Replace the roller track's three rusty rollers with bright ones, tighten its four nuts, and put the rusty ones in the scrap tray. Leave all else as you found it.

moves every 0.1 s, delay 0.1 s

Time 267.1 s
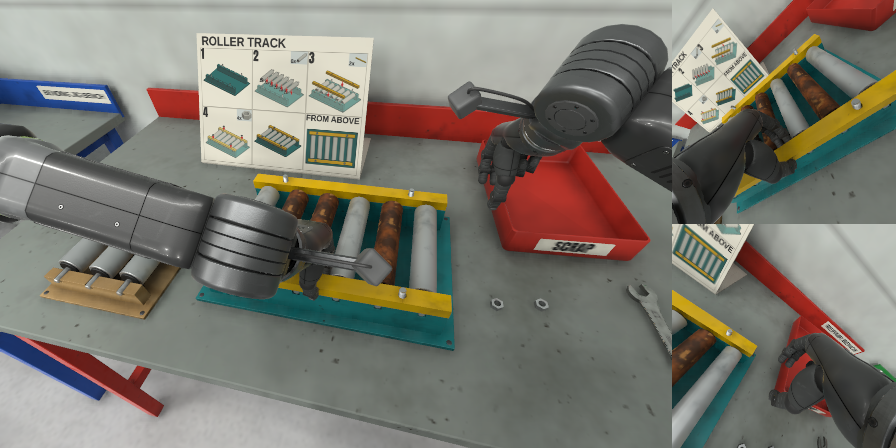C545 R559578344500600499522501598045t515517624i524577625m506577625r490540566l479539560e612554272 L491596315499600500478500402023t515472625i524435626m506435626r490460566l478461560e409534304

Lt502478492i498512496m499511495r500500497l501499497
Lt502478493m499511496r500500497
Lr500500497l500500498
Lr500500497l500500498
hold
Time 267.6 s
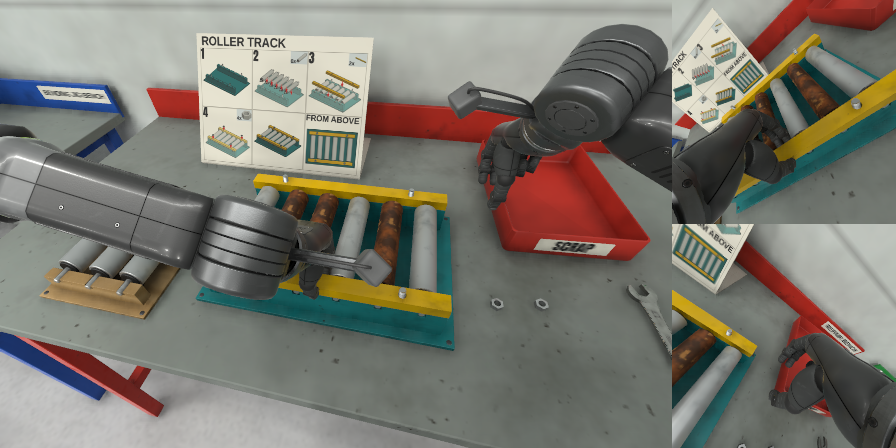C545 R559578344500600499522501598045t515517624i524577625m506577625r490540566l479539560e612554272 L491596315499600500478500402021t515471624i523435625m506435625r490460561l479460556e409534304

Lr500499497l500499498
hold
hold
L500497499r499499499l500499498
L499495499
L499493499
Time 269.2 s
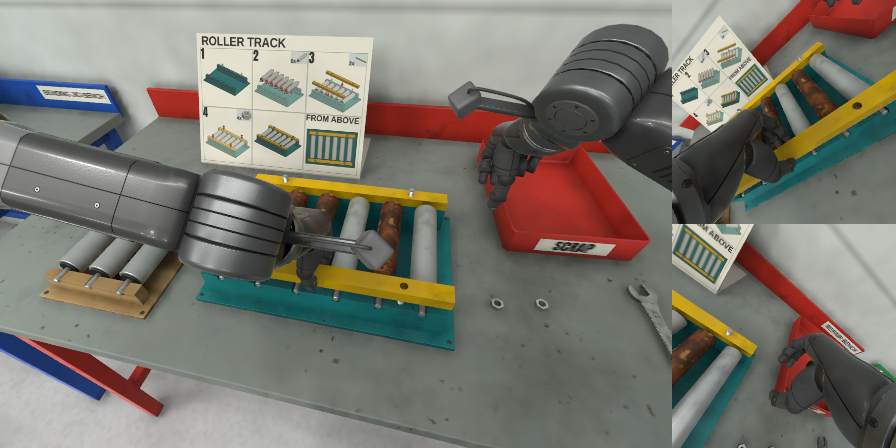C545 R559578344500600499522501598045t515517624i524577625m506577625r490540566l479539560e612554272 L491590315499600500478500403020t515470624i524435625m506435625r490457556l478459551e408531302

L500491499
L500491499
L500491499
L500492499
L500492499
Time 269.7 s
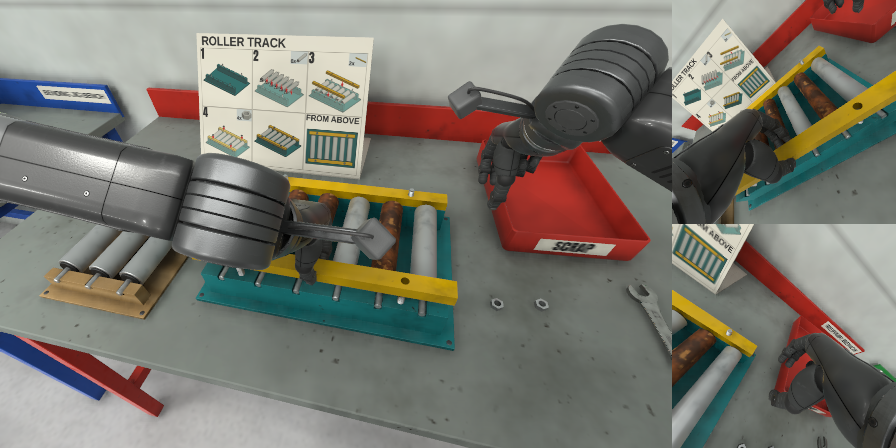C545 R559578344500600499522501598045t515517624i524577625m506577625r490540566l479539560e612554272 L491587315499600500478500402020t515471624i524436625m506435625r490457556l478459551e408529302

L500493499
hold
hold
hold
hold
hold
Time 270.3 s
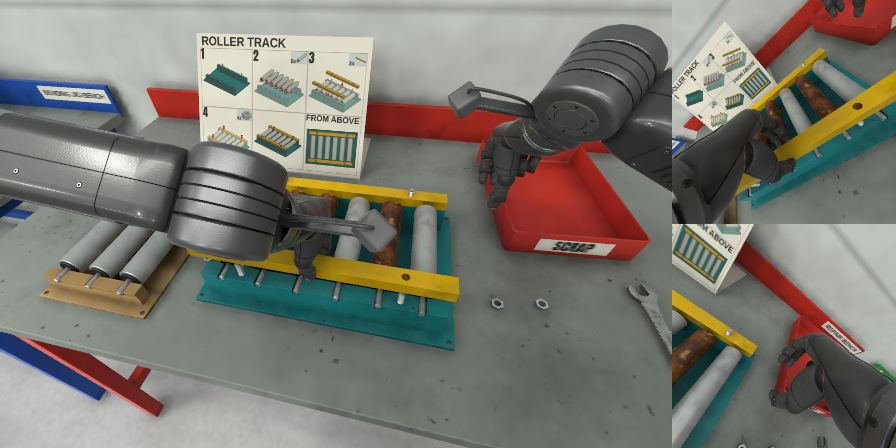C545 R559578344500600499522501598045t515517624i524577625m506577625r490540566l479539560e612554272 L491585315499600500478500402020t515471624i524436625m506435625r490457556l478459551e408529301

R484500505 L508499488
R468502512 L517500478
R461503516 L521501473
R462503517 L520502474
R462502517 L520501473
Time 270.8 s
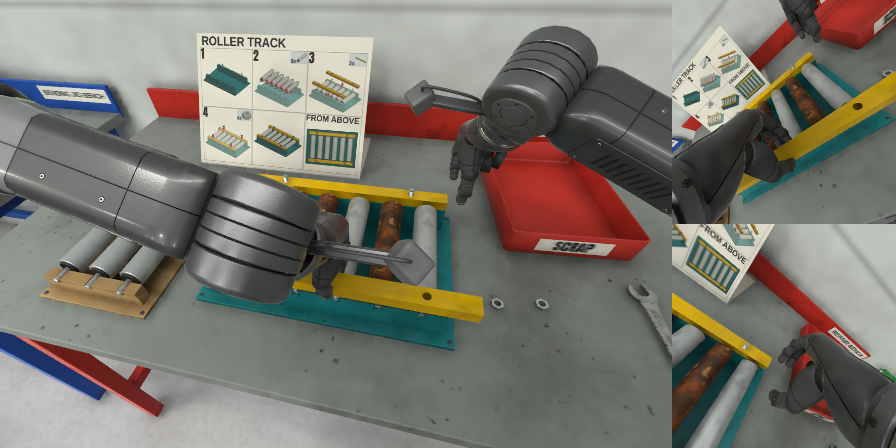C545 R547579349500600499522501598045t515517624i524577625m506577625r490540566l479539560e604554279 L498586307499600500478500402020t515471624i524436625m506435625r490457556l478459551e416527305

R461502516 L521500473e537489507
R462502515e466496517 L521500473
R461503515 L520502474
R462503516 L515508480
R461503516 L509516486
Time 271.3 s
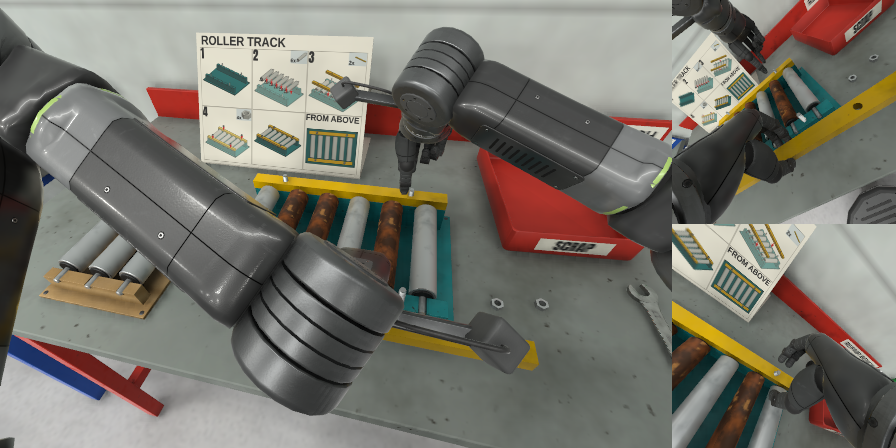C545 R529581357500600499522501598045t515517624i524577625m506577625r490540566l479539560e586552288 L507587295499600501478500402020t515471624i524436625m506435625r490457556l478459551e436522309

R462502516 L506520490
R464503515 L506520491
R474505511e471496504 L505520494
R484507507e483494502 L503519497
R490508505e490493501 L501518499
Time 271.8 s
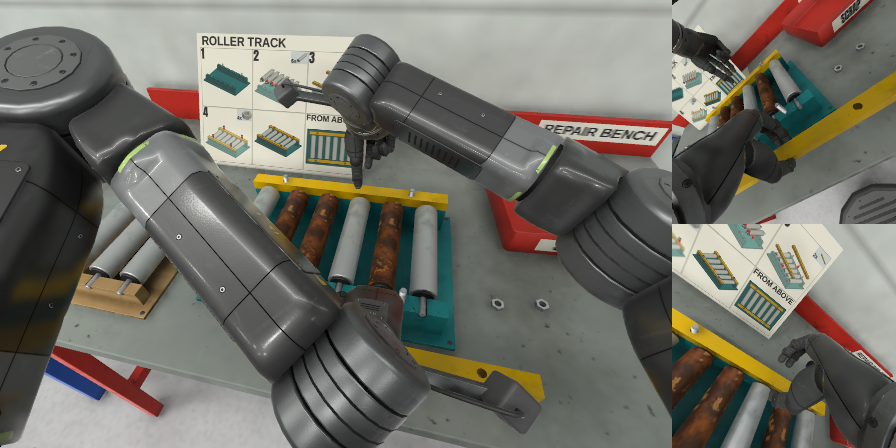C545 R510584366500600499522501598045t515517624i524577625m506577625r490540566l479539560e566552293 L512600290499600500478500402020t515471624i524436625m506435625r490457556l478459551e447528312

R490509504e490494501 L500518499
R490508505e488493500 L500518499t504470487i497517494
R490507505 L500517498
R494504503 L500510498
L500502499
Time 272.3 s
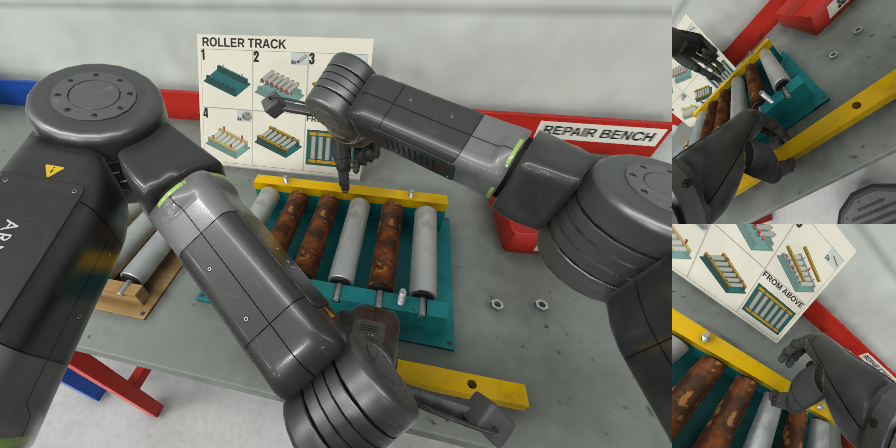C545 R505589369500600499522501598045t515517624i524577625m506577625r490540566l479539560e560548294 L512609290499600500478500403020t515470624i523435625m506436625r490457556l478459551e451535314

L501497500500500500500
hold
L500498499
hold
L500500499
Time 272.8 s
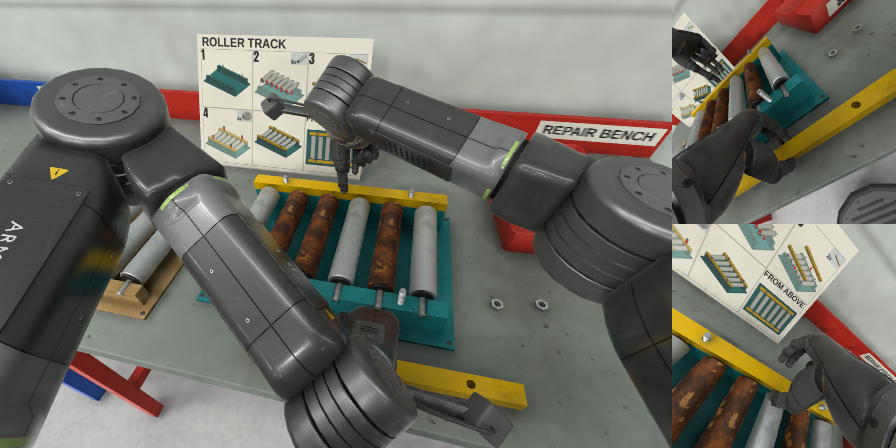C545 R504589370500600499522501598045t515517624i524577625m506577625r490540566l479539560e559549294 L512610290499600500478500403020t515470624i523435625m506436625r490457556l478459551e451536314

hold
L500500498
L500500498
L501500499
L501500499
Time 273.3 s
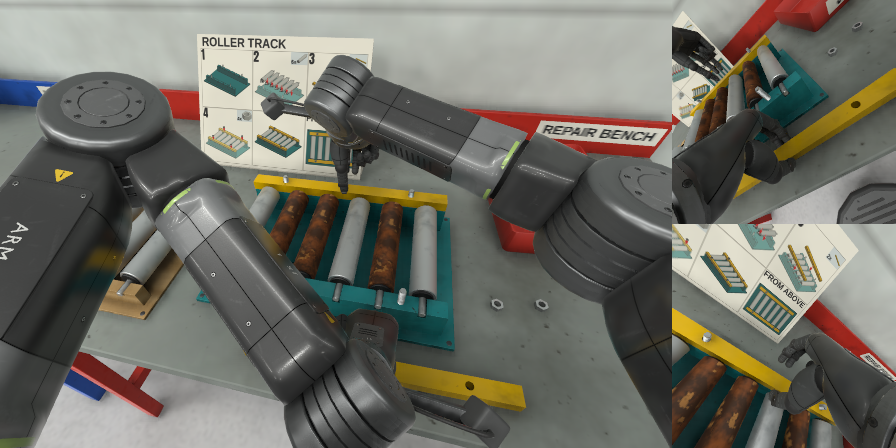C545 R504589370500600499522501598045t515517624i524577625m506577625r490540566l479539560e559549294 L511611290499600500478500403020t515470624i523435625m506436625r490457556l478459551e451537314

L501501499
L500498499
hold
hold
hold
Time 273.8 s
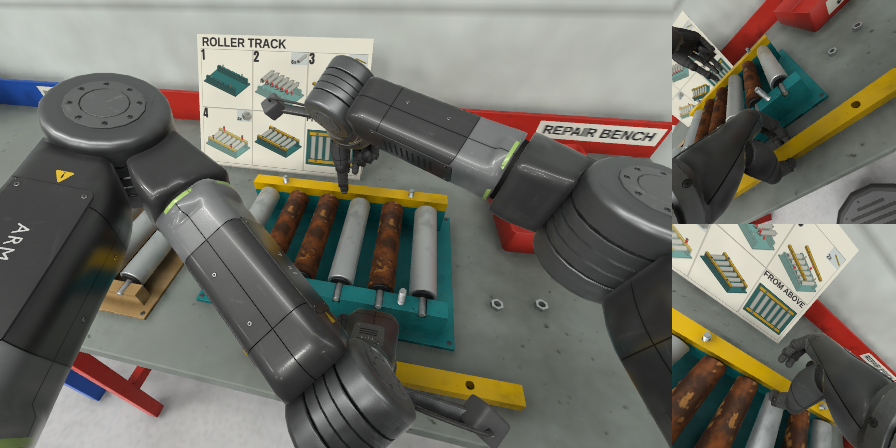C545 R504590370500600499522501598045t515517624i524577625m506577625r490540566l479539560e559549294 L512612290499600500478500403020t515471624i523436625m506436625r490457556l478459551e451537314

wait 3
R500502499
R499504499 L501500498t502477492i499513496m500511495
Lt500492498i500504499m500504499
R500500498 Lt500501500i500499500m500499500
Lt500501500m500499500
Lt500501500i499498500m500498500
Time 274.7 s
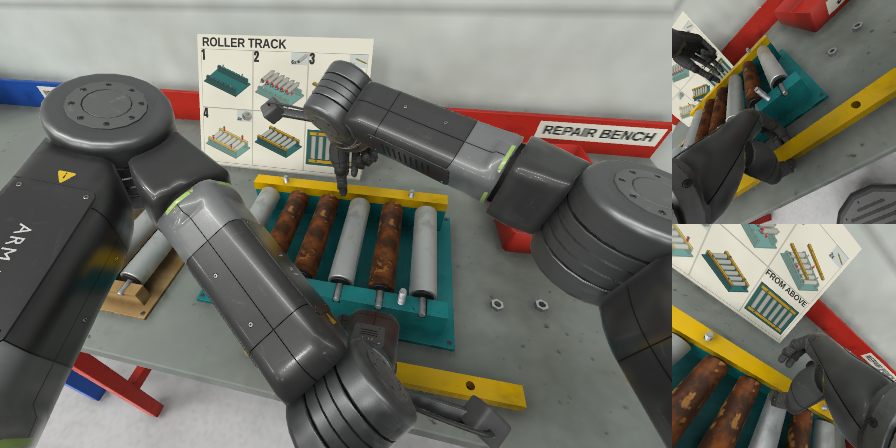C545 R504591370500600499522501598045t515517624i524577625m506577625r490540566l479539560e559550294 L512612290499600500478500402022t515472624i523435626m506435625r490457556l478459551e451537314

Lt500502500i500498500m500498500
L500500499t500506500i500495500m500495500r500501501l500501501
Lt500509500i501492500m500491500r500503503l501503503
Lt500507500m500494500r500502506l500502505
hold
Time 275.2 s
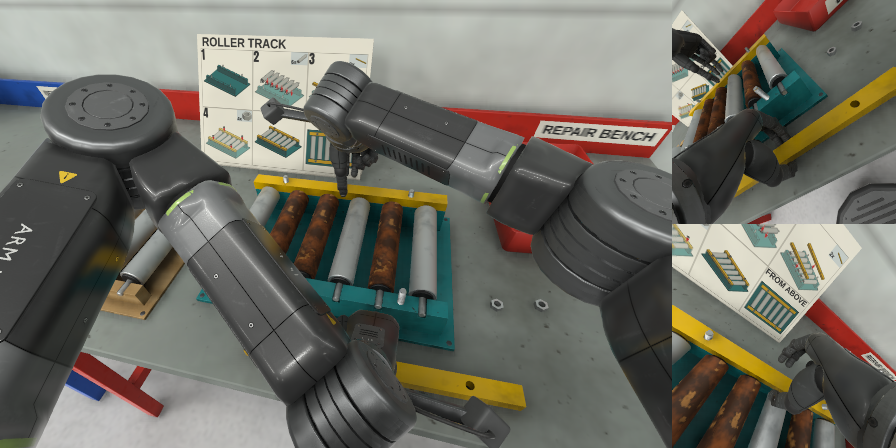C545 R504591369500600499522501598045t515517624i524577625m506577625r490540566l479539560e559550294 L512612290499600500478500403032t515477624i523430626m506430625r490458557l478459551e451537314

Lt500501500r500500503l500500502
Lr500500502l500499503
R501499499 L500497499r500500502
R501502499 L500487499r500500502l501500502
R501506499 L501476499r500500502l501500501
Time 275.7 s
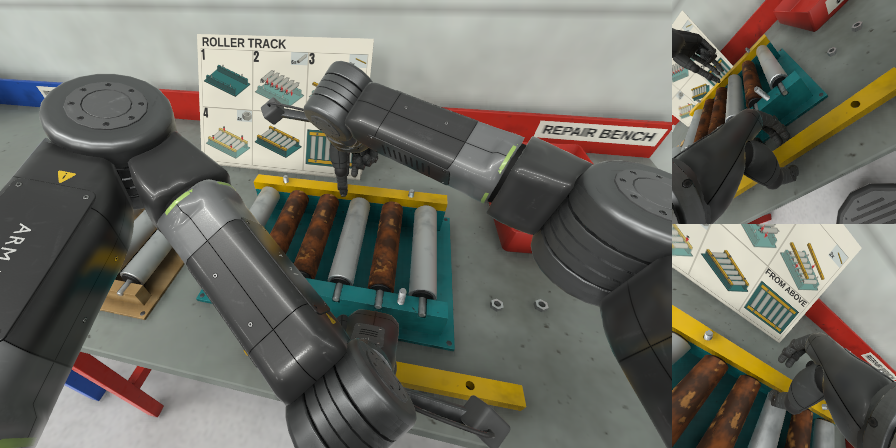C545 R504591370500600499522501598045t515517624i524577625m506577625r490540566l479539560e559550294 L512611290499600500478500403042t515482624i523424626m506425625r490460564l478460558e451537314

R500508499 L501470500r500500502l501500501
R500508499 L500469500l500500501
R500508499 L496465504e481477493
R500507498 L493463507
L491461508
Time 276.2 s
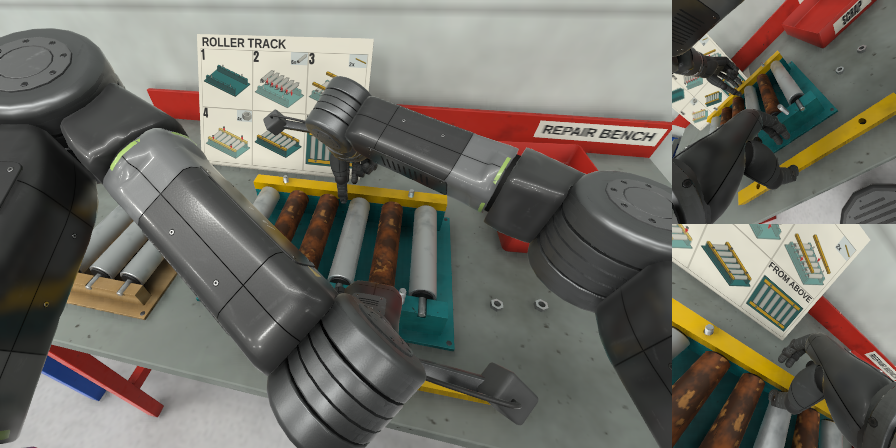C545 R504595370500600499522501598045t515517624i524577625m506577625r490540566l479539560e559552294 L511597291499600500478500403042t515482624i524424626m506425625r490460566l479461559e445528312

L491463508
R501499499 L494476505
L498491501
hold
Rt500503500i500497500m500497500
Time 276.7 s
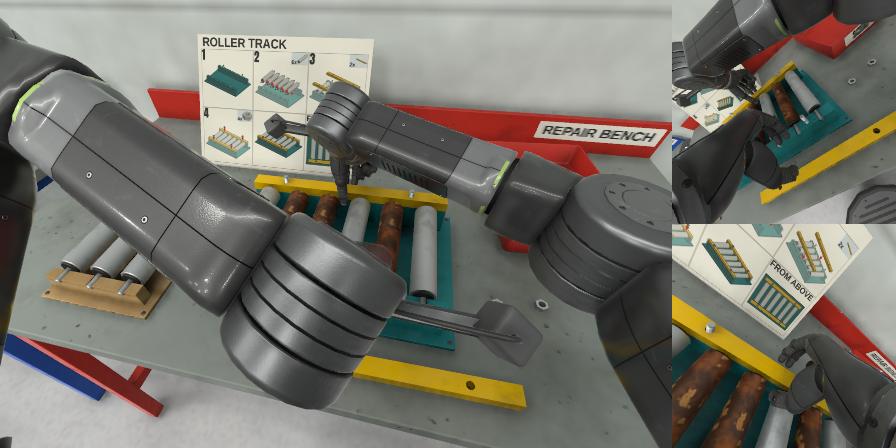C545 R504597370500600499522501598045t515517624i524577625m506577625r490540566l479539560e560553294 L508583294499600500478500403042t515482624i524424626m506425625r490460566l479461559e435521308

Rt500505500i500495500m500495500 L501499499
Rt500505500i500495500m500495500
Rt500504500i500495500m500495500
Rt500503500i500495500m500495500
Rt500503500i500495500m500495500
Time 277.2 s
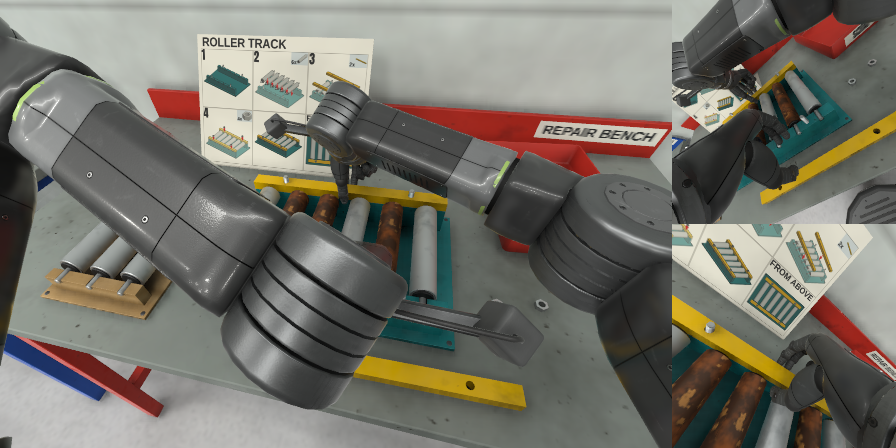C545 R504597369500600499522501598033t515522624i524570625m506570625r490540566l479539560e560553294 L508583294499600500478500403042t515482624i524424626m506425625r490460566l479461559e435521308

Rt500503500i500495500m500495500
Rt500504500i500495500m500495500
Rt500504500i500500499m501500500
Rt500504500i500501500m500501500
Rt500504499i499496499m500496499
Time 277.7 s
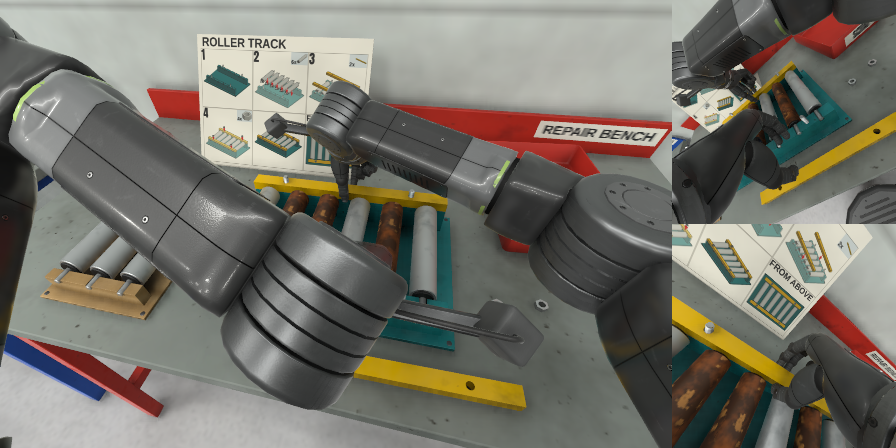C545 R504597370500600499522501598025t515527624i524566625m507566626r490540566l479539560e560553294 L508583294499600500478500403042t515482624i524424626m506425625r490460566l479461559e435521308

Rt501515495i499489497m499489496r500500497l500500498
Rt502525491i498483495m499484494l501500497
Rt503528489i498483495m499484493r500500497
Rt503528489r500500497l501501497
Rr500500497
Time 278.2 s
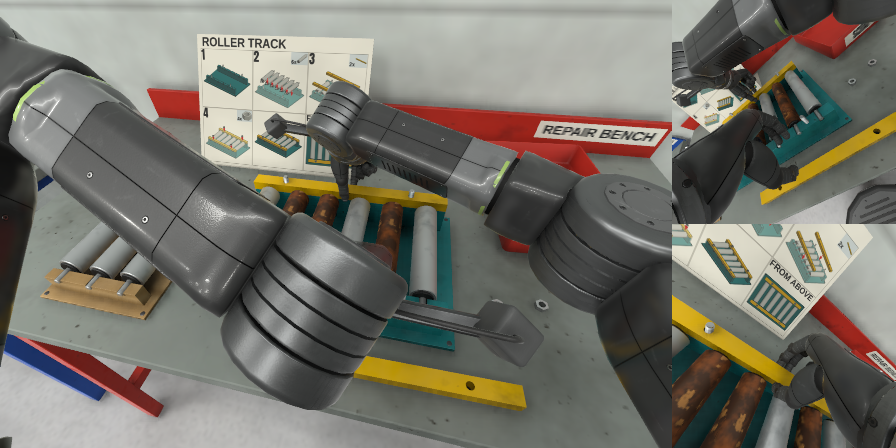C545 R504597370500600499522501598020t515529624i524564625m506564625r490540563l479539557e560553294 L508583294499600500478500403042t515482624i524424626m506425625r490460566l479461559e435521308

Rr500500497l500500498
Rr500500497l500500498
hold
Rr500501497l500501498
hold
hold
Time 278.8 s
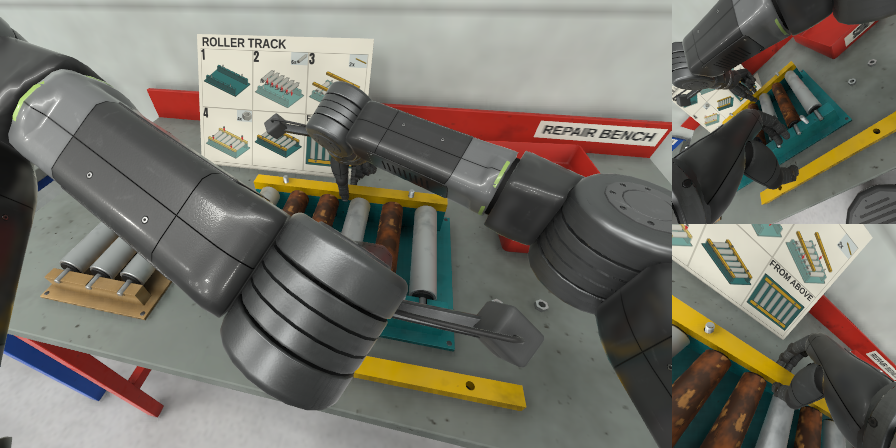C545 R504597369500600500522500598020t515529624i524564625m506564625r490540558l479540553e560553294 L508583294499600500478500403042t515482624i524424626m506425625r490460566l479461559e435521308

R500497498i497484494r500501499l500501499
R500495499
R500492498
R500490498r499501499l500501499
R500489498
R500490498
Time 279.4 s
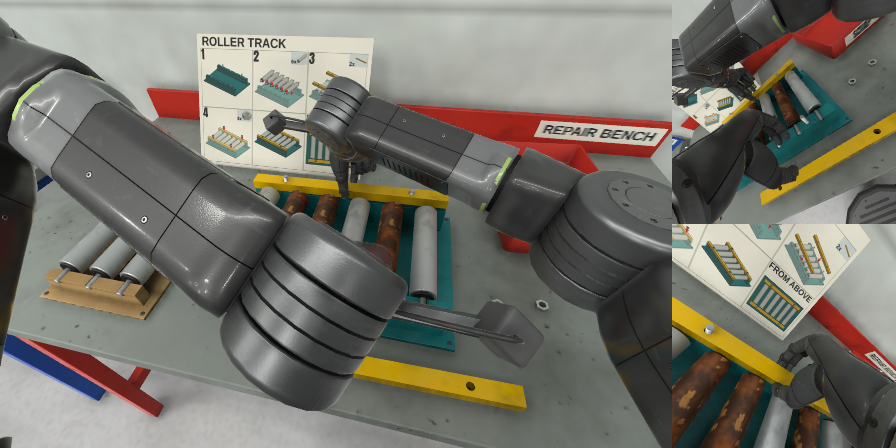C545 R504595369500600499522501598020t515529624i523564625m506564625r490542556l478542551e560552293 L507583294499600500478500403042t515482624i524424626m506425625r490460566l479461559e435521308

R501490498
R501490498
R501490498
R501490499
R500491499
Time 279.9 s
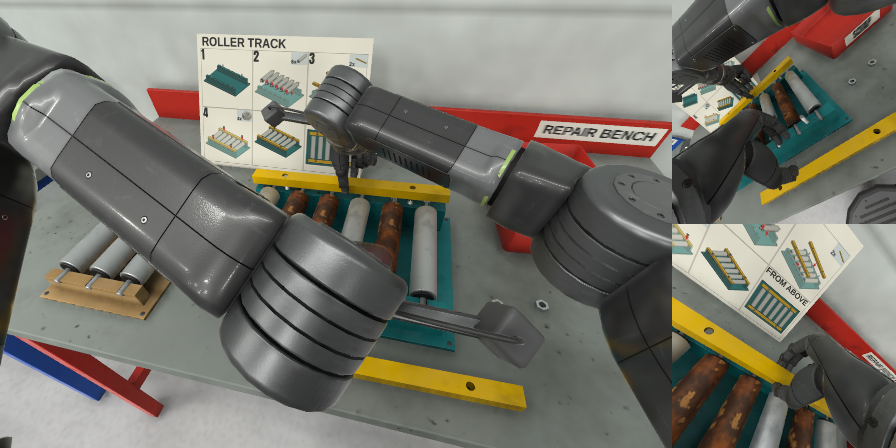C545 R504592369500600499522501598020t515529624i523564625m506564625r490542556l478542551e560551293 L507583294499600500478500403042t515482624i524424626m506425625r490460566l479461559e435521308

R500491499
R501492499
R501491499e499492500
R501491498
R502491499
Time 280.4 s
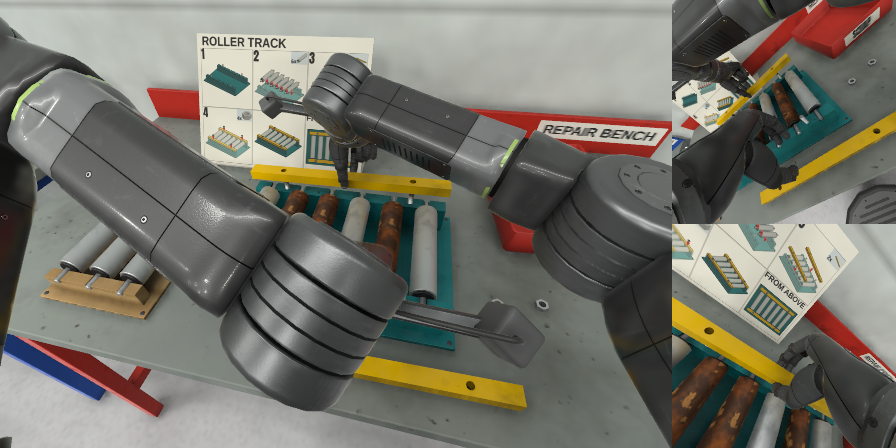C545 R504588369500600499522501598020t515529624i523564625m506564625r490542556l478542551e559548293 L507583294499600500478500403042t515482624i524424626m506425625r490460566l479461559e435521308

R501490499e499492499
R501489499
R500491498
hold
R501497499
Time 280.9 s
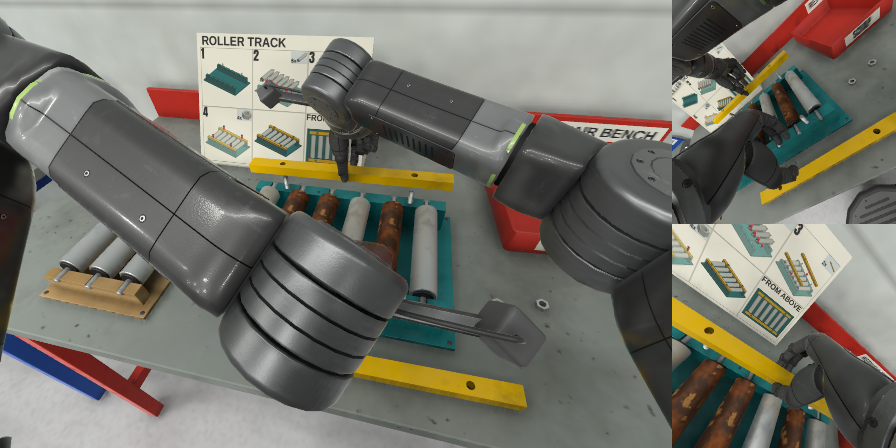C545 R504585369500600499522501598020t515529624i523564625m506564625r490542556l478542551e559545293 L507583294499600500478500403042t515482624i524424626m506425625r490460566l479461559e435521308

hold
hold
R509498504 L488496510500506500500m501499500e471504495
R518499510 L476493521500511500500t500501500i500499500m501498500
R522499513 L468492528500514500500
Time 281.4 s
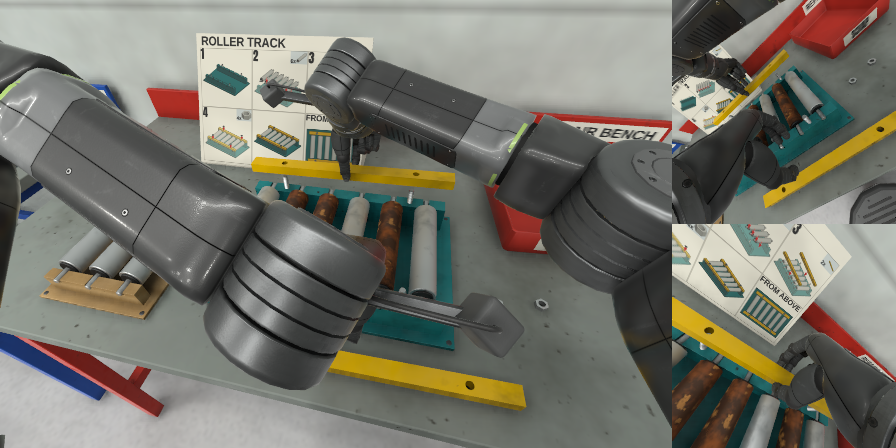C545 R506585371500600499522500598020t515529624i523564625m506564625r490542556l478542551e559545293 L504582297499600500473500404042t515482624i524424626m506425625r490460566l479461559e431521308

R520499512 L469493528500514500500t500502500i500499500
R521498511 L470492528501514500500m500499500
R522498511e505499499 L470491527501514500500i500499500
R523499511 L470492526500514500500
R522498511 L470493525500514500500
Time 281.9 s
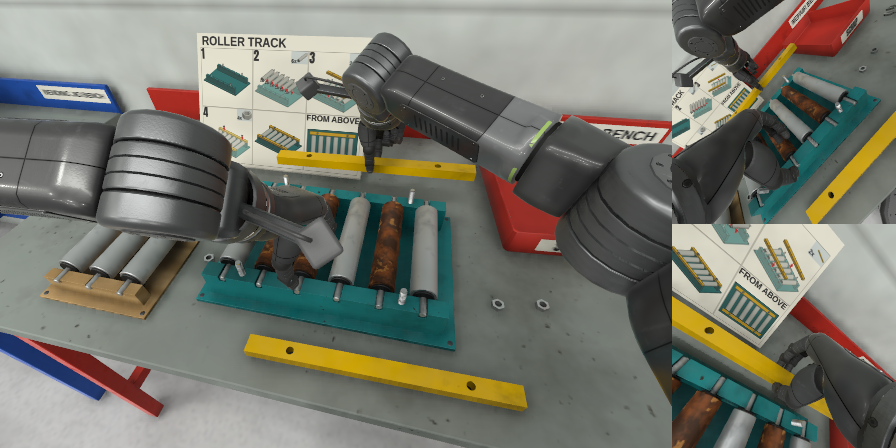C545 R517586378500600499522501598020t515529624i523564625m506564625r490542556l478542551e563546293 L488579312499600500449500414046t515484624i524423626m507423625r490460566l479461559e399532296

R522499511 L468497522500516500500e464518470
R522500511 L465500519500517500500
R515505506 L464501516501518500500
R507510501 L464501516501518500500
R503513499 L463500517501518500500
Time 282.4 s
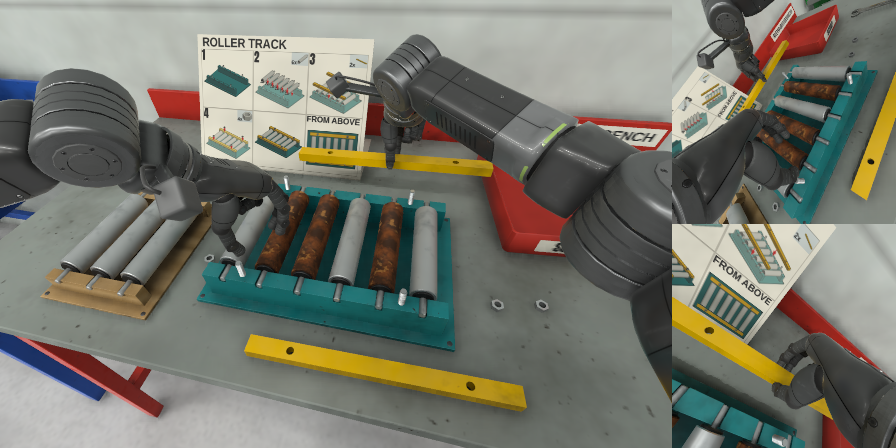C545 R526589383500600499522501598020t515529624i523564625m506564625r490542556l478542551e565547293 L470579324500600500426500432046t515484624i524423626m507423625r490460566l479461559e382542281

R503513500 L463500517500518500500
R503513500 L464499516500519500500
R503513499 L465499516500519501500
R502513499 L465500516501518501500
R501513499 L464501516501518500500
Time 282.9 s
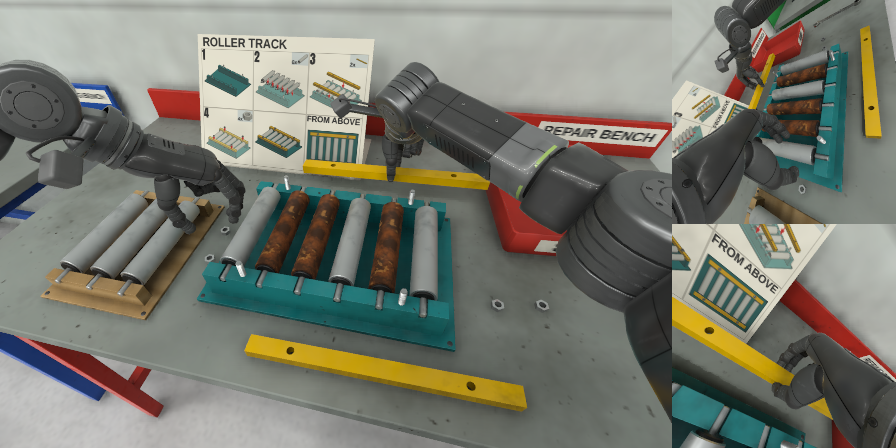C545 R528597384500600499522501598020t515529624i523564625m506564625r490542556l478542551e566552293 L453579332500600500410500457046t515484624i524423626m507423625r490460566l479461559e376547272

R501513499 L464501516500518500500e501499503
R500512499 L466502516500518501500
R501512499e497505500 L471505513501516501500
R501512498 L476509510501514501500
R501513498 L478512508500513501500
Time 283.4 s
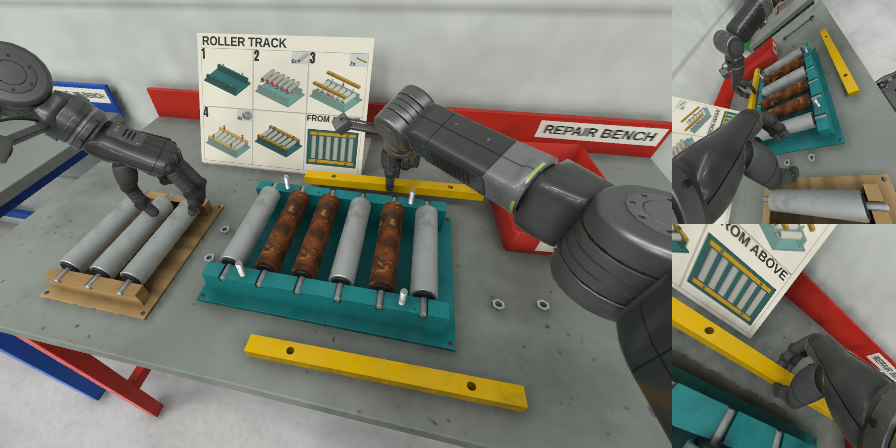C545 R528606384500600499522501598020t515529624i523564625m506564625r490542556l478542551e566556293 L433582342500600501401500489046t515484624i524423626m507423625r490460566l479461559e376548273

R500512499 L479513508500513500500
R500506499 L479513508500513500500
L480512508500513501500
L480511507500513501500
L481510506500512501500
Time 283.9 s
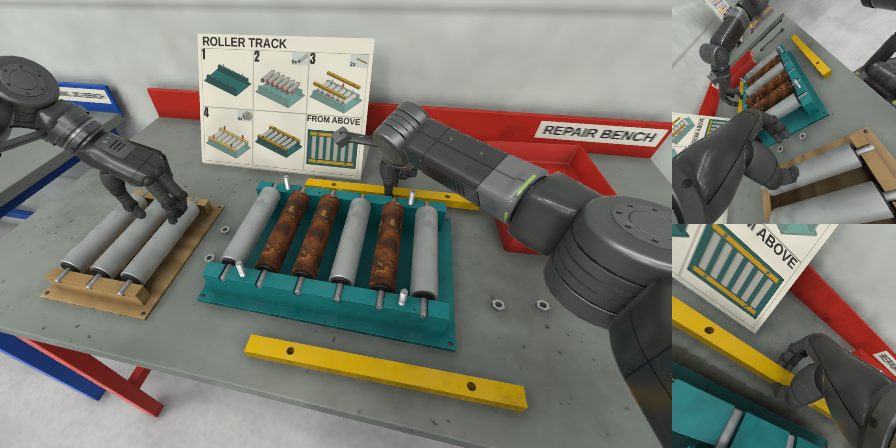C545 R528610384500600499522501598020t515529624i523564625m506564625r490542556l478542551e566559293 L422589347500600500401500513046t515484624i524423626m507423625r490460566l479461559e380549279

L488506503501507500500
L496502500
R501497498 L500499498
L501498498500500501500
hold
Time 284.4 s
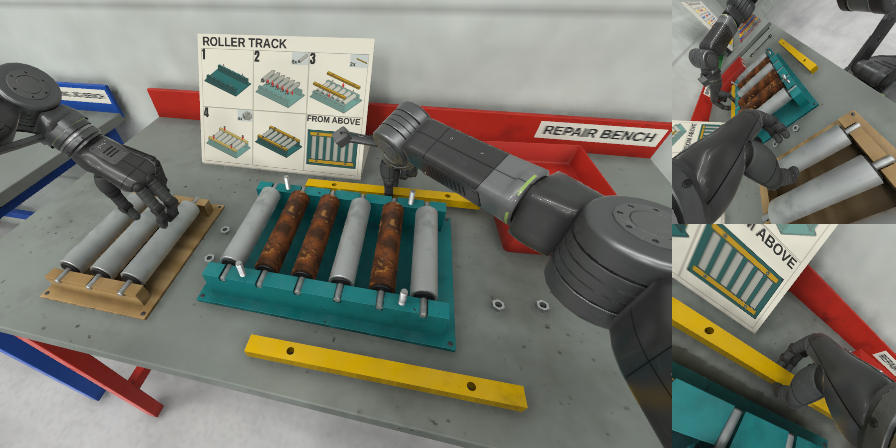C545 R528610384500600499522501598020t515529624i523564625m506564625r490542556l478542551e566559293 L418592348501600501402500521046t515484624i524423626m507423625r490460566l479461559e381550281

hold
R500499498
R500499498t502528489r500501500
R500500498
hold
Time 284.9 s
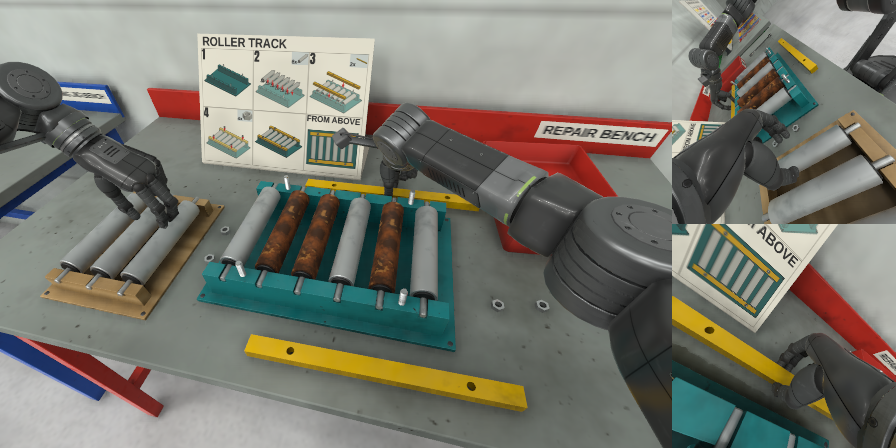C545 R528611384500600499522501598020t515529624i523564625m506564625r490543556l478542551e566559293 L418592348500600501402500521046t515484624i524423626m507423625r490460566l479461559e381550282

R501500498
hold
R501500498
R501500498
R501497498
hold
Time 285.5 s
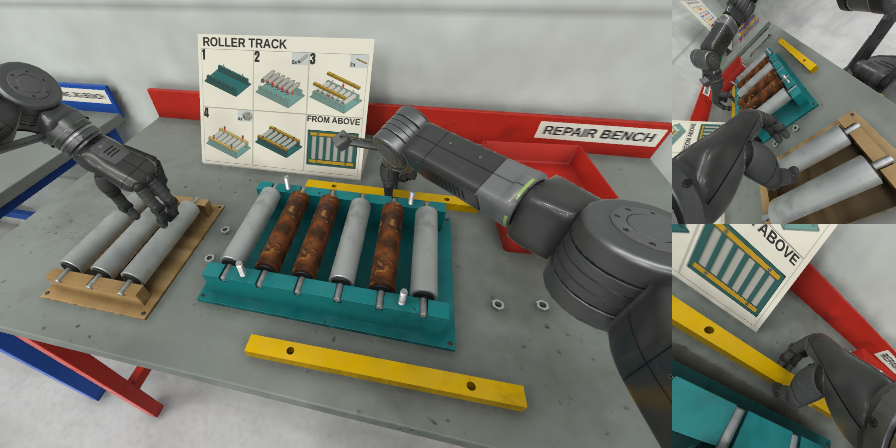C545 R528612384500600500522500598020t515529624i523564625m506564625r490543556l478542551e566560293 L418592348500600501402500521046t515484624i524423626m507423625r490460566l479461559e381550282

hold
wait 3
L501499499
R501498499 L501506499t500501500i500499500m500498500
R501500498t501522493i499488497m500489496 L502513499
R500500498t500508498i500496499m500496499 L501510499i500499500
